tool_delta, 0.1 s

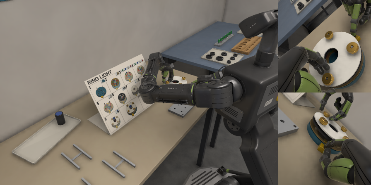R 369 771 1176, -29 95 12, -88 -32 35, 0, tips 33 78 94, 29 110 121, 5 40 64, -10 38 59, -22 38 55. L 168 710 1195, 0 100 0, -68 0 -73, 37, tips 15 -20 124, 24 -73 125, 6 -73 126, -10 -40 66, -21 -39 60. Base. Camera 1614, -1 55 83, 100 2 0

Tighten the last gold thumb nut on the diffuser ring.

R500498506503499500500t500500501i499494502r500500501l500500500 L500499500500500499499t500500500i500499499m500500500r500500500l500499500 B500500500
